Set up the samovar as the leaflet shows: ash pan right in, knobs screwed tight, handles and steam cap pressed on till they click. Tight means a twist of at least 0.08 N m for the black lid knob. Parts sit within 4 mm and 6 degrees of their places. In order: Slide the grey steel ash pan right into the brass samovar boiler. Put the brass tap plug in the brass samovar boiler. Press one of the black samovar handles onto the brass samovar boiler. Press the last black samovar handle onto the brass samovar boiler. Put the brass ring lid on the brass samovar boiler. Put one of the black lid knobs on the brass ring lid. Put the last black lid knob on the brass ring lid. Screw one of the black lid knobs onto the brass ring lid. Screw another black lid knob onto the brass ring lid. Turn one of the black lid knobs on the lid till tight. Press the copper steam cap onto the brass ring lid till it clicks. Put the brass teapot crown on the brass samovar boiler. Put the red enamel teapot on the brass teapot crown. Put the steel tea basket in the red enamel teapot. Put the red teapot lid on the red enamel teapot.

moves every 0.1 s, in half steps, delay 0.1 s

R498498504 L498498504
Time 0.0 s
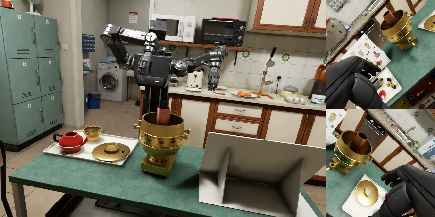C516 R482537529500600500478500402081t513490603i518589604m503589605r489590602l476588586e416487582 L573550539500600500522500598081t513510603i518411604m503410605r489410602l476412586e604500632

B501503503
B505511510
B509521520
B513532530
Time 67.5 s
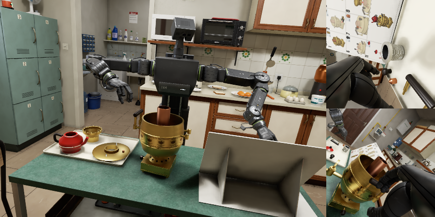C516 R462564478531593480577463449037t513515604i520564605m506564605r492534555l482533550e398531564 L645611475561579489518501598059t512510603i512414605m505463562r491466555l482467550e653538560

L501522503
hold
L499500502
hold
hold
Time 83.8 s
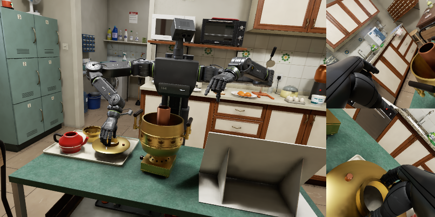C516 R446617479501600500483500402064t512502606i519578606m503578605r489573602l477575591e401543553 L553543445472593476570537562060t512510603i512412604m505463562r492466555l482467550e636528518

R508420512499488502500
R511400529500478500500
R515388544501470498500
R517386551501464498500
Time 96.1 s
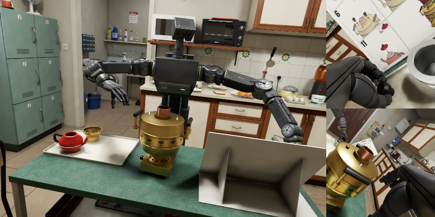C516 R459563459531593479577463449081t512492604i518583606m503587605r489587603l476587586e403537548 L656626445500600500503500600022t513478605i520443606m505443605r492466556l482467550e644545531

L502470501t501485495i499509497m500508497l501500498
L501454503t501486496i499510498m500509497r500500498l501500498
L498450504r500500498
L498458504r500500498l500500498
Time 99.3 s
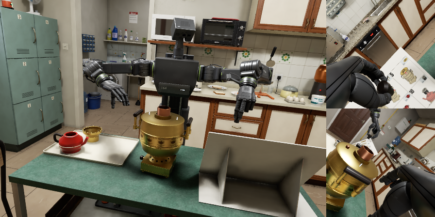C516 R459564459531593479577463449081t512492604i518583606m503587605r489587603l476587586e403538548 L574556431496600498535504594019t513475604i521444605m505443605r491465547l482465543e632525513

L373468529498514499500
L369470529500514500500e437474454
L366474530500512500500e429472453
L365478532500512500500e422472454
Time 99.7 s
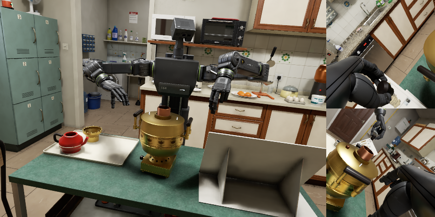C516 R459563459531593479577463449081t512492604i518583606m503587605r489587603l476587586e403537548 L551550436496600497543504590019t513475604i521444605m505443605r491465547l482465543e622521505

L367484537500512500500e419478460
L368484540500512500500e416480462
L370482540498510499500e412480467
L372484541497510501500e408480470
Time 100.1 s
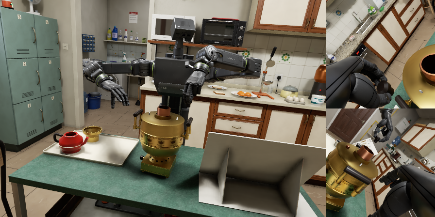C516 R459564459531593479577462449081t512492604i518583606m503587605r489587603l476587586e403537548 L527547442497600498549503587019t513475604i521444605m505443605r491465547l482465543e609516498

L373490544499510502500e404482475
L373498548
L377510554499504502500t503484495i498509497m500507498r500499499
L396530556
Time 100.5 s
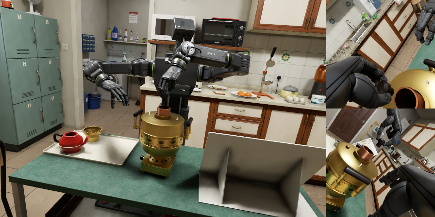C516 R459564459531593479577462449081t512492604i518583606m503587605r489587603l476587586e403537548 L504546449497600498553504585019t513475604i521444605m505443605r491465547l482465543e592512494

L424552552
L459558537
L487550520
L500532509500502500500
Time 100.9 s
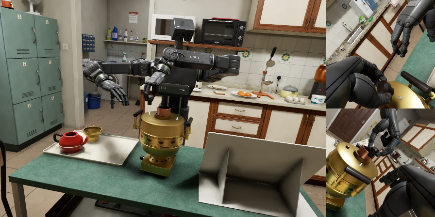C516 R459564459531593479577462449081t512492604i518583606m503587605r489587603l476587586e403537548 L491554457497600497554504584019t514476604i520444605m505444605r491464547l482465543e581514492

hold
hold
hold
hold
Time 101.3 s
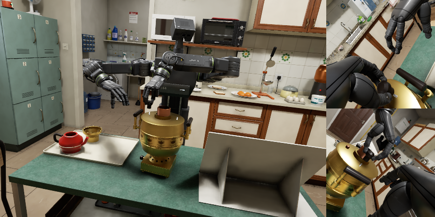C516 R459564459531593479577462449081t512492604i518583606m503587605r489587603l476587586e403537548 L491558458497600497554504584019t514476604i520444605m505444605r491464547l482465543e580516491

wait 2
L504498502
L506498501t501484495
L508500501
Le502496501
hold
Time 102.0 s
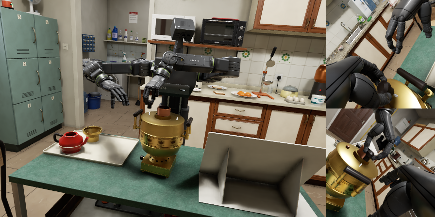C516 R459564459531593479577462449081t512492604i518583606m503587605r489587603l476587586e403537548 L491558458497600497554504584019t514476604i520444605m505444605r491464547l482465543e581517491

hold
hold
L503506499
L503514497499500497500
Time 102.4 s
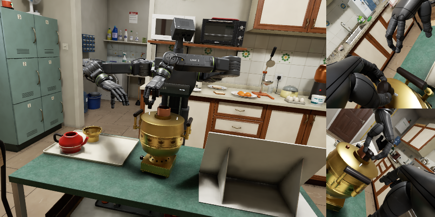C516 R459564459531593479577462449081t512492604i518583606m503587605r489587603l476587586e403537548 L492558458497600497554504584019t514476604i520444605m505444605r491464547l482465543e581516491

L503522497
L504524502
L503524503
L505520502
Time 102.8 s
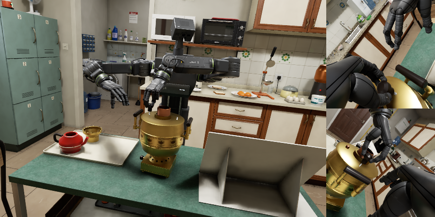C516 R459564459531593479577462449081t512492604i518583606m503587605r489587603l476587586e403537548 L492561457498600497554504584019t514476604i520444605m505444605r491464547l482465543e581517491

L504514502
hold
hold
Lt500485495
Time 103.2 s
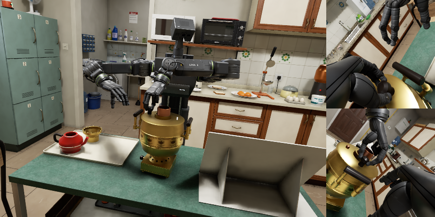C516 R459563459531593479577462449081t512492604i518583606m503587605r489587603l476587586e403537548 L492564457498600497554504584019t514476604i520444605m505444605r491464547l482465543e581519490

hold
Lt500488497i499507498m500505498
L504496502t500496499i499502499m500502499
L505494504t500501500i500499500m500499500
Lt500501500i500499500m500499500
Lt500502500i500499500m500498500
Lt500502500i500498500m500498500
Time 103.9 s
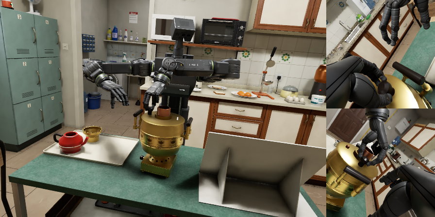C516 R459564458531593479577462449081t512492604i518583606m503587605r489587603l476587586e403537548 L492564457498600497554504584023t513477604i520442605m505442605r491464547l482465543e581519491

Lt500506500i500495500m500495500r500501501l500500501
L501494503i500495500l500501501
L501488503t499505500i499497500r500500504l500501503
L502474505r500501503l501502505
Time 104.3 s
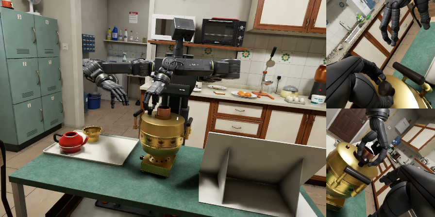C516 R459563459531593479577462449081t512492604i518583606m503587605r489587603l476587586e403537548 L492563458498600497554504584033t513482604i520437605m505437605r492465548l482466543e581519491

L504458506r500501506
L508434506l500500503
L518416508500498500500t500502500i500499500m500498500r500501504l500500502e511454514
L554426516500496500500r500500502e545440522
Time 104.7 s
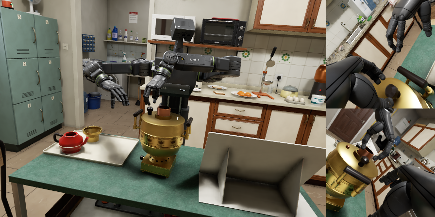C516 R459564459531593479577462449081t512492604i518583606m503587605r489587603l476587586e403537548 L493555458498600497554504584035t513484604i520437605m505436605r492466554l482467548e581516491

L593450526500494500500t500502500m500499500l500500501e584450529
R504498502 L622482531502494501500l500500501e611476530
L635504532503492499500
L634522529503492499500
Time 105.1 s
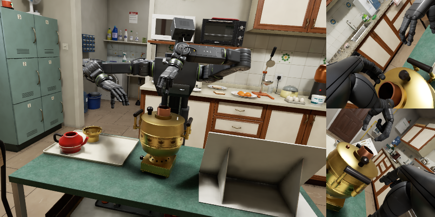C516 R459563459531593479577462449081t512492604i518583606m503587605r489587603l476587586e403537548 L508547462498600496551504586038t513486604i520436605m505435605r492466555l482467550e594507496

L630536528503490499500
L626548528503490499500
L624558531503490497500e604540556
L620570532503490497500e596544559
